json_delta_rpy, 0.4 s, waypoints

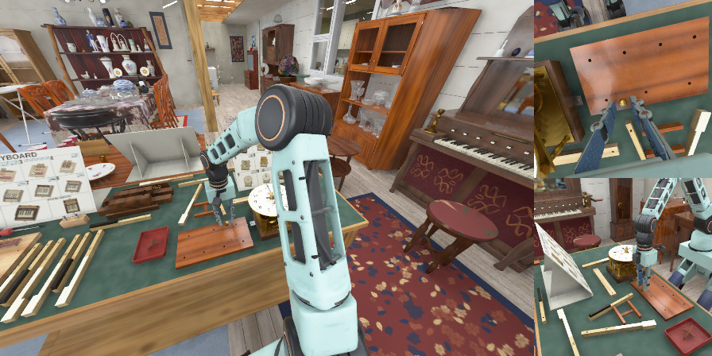R 522 76 50, 0 0 -100, 0 100 0, 32. Base. Camera 2 103 603, 76 -30 -58, -37 -93 0

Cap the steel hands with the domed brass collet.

{"arm": {"position": {"x": -0.2, "y": -0.5, "z": -10.5}, "rotation": {"roll": 0.0, "pitch": -0.1, "yaw": 0.0}}, "base": {"forward": -0.2, "left": 0.0, "turn_left": 0.0}}
